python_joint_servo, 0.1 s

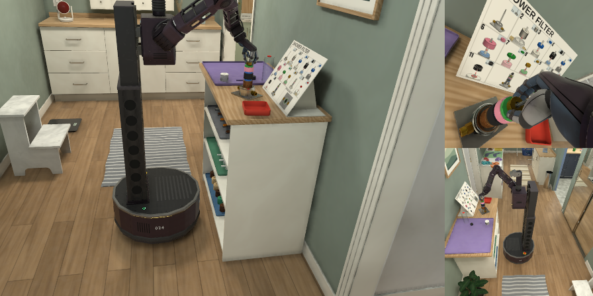R joints 134 22 -135 118 80 -66 118, 486 -100 1035, -1 0 -100, 88 -48 0, 22, tips 14 23 104, 19 57 105, 5 58 104, -8 34 51, -18 33 46. Torso joints 653. Base. Camera -31 -1793 1463, 20 86 -46, 98 -21 5
arm.servo_j([2.341, 0.392, -2.354, 2.067, 1.404, -1.159, 2.066])
arm.gripper.move(0.022)
arm.move_thumb(0.014, 0.023, 0.104)
arm.move_index(0.019, 0.057, 0.105)
arm.move_middle(0.005, 0.058, 0.104)
arm.move_ring(-0.008, 0.034, 0.051)
arm.move_little(-0.018, 0.033, 0.046)
torso.move(0.653)
base.move(0.000, 0.000, 0.000)

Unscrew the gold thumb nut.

arm.servo_j([2.230, 0.686, -2.205, 2.150, 1.204, -1.008, 1.504])
arm.gripper.move(0.007)
arm.move_thumb(0.014, 0.046, 0.095)
arm.move_index(0.018, 0.045, 0.102)
arm.move_middle(0.005, 0.047, 0.100)
arm.move_ring(-0.008, 0.034, 0.049)
arm.move_little(-0.018, 0.033, 0.044)
